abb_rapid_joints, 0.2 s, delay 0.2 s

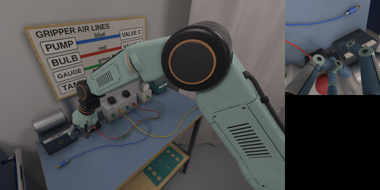R joints -7 25 88 14 35 -31, 610 112 104, 37 20 -91, 80 42 42, 36, tips 0 28 103, 22 12 147, -22 12 147. Torso joints 200. Base. Camera 142 269 564, 51 -66 -55, -80 -60 -3
MoveAbsJ [-6.8,24.9,87.7,13.7,34.5,-31.3], vmax, fine, tool0;
g_MoveTo 35.6;
Set_thumb [0.0,28.3,102.5];
Set_index [21.5,11.9,146.7];
Set_middle [-21.5,11.8,146.6];
Set_torso [199.8];
Set_base [0.0,0.0,0.0];

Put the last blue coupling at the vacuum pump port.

MoveAbsJ [-6.8,27.8,82.2,21.0,42.5,-53.0], vmax, fine, tool0;
g_MoveTo 35.8;
Set_thumb [0.0,28.4,102.5];
Set_index [21.4,12.0,146.8];
Set_middle [-22.1,11.8,145.9];
